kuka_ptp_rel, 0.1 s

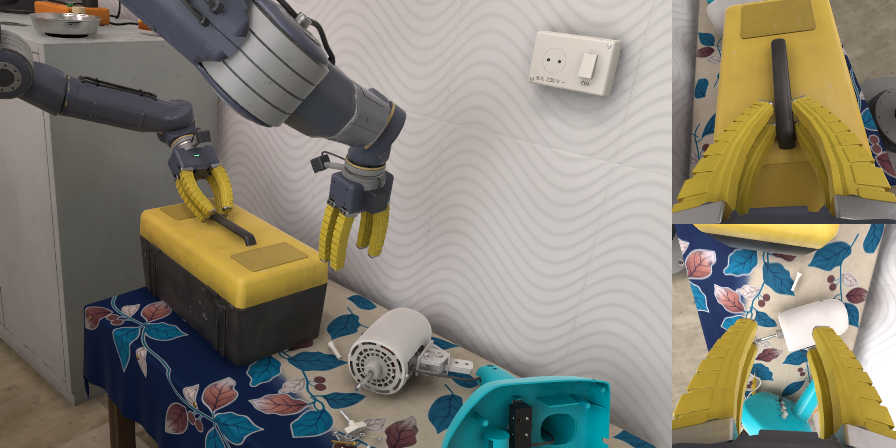R joints 44 32 -67 69 83 -77 -41, 616 -244 246, 6 16 -99, 99 8 7, 60. L joints 20 13 -16 58 95 -86 110, 552 121 200, 5 -76 -64, -100 -7 0, 19. Camera -18 -1025 695, 57 74 -37, 81 -58 8

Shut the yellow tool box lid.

R: PTP_REL {A1 0.00, A2 0.02, A3 -0.01, A4 0.07, A5 -0.02, A6 -0.01, A7 0.05}
R: GRIP(59.7)
L: PTP_REL {A1 -0.03, A2 0.01, A3 0.01, A4 0.06, A5 0.00, A6 -0.01, A7 0.02}
L: GRIP(39.3)
